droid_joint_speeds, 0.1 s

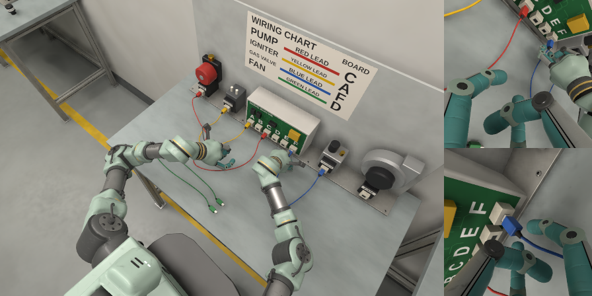R joints 67 -5 -71 62 41 -83 -93, 712 95 922, 75 6 -66, -66 -4 -75, 32, tips 0 29 102, 18 11 146, -19 10 146. L joints 41 51 -32 132 78 -98 -114, 526 232 1010, 70 -26 -67, 63 -23 74, 36, tips 0 -29 102, 21 -12 147, -21 -12 147. Torso joints 376. Base. Camera 155 -128 1896, 35 39 -85, 71 -71 -3

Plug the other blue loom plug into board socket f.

[0.00, 0.00, 0.00, 0.00, 0.00, 0.00, 0.00, 0.88, 0.000, 0.000, 0.000, -0.059, -0.035, -0.020, 0.059, -0.035, -0.020, 0.00, 0.00, 0.00, 0.00, 0.00, 0.00, 0.00, 0.75, 0.000, 0.000, 0.000, 0.000, 0.000, 0.000, 0.000, 0.000, 0.000, 0.000, 0.000, 0.000, 0.00]
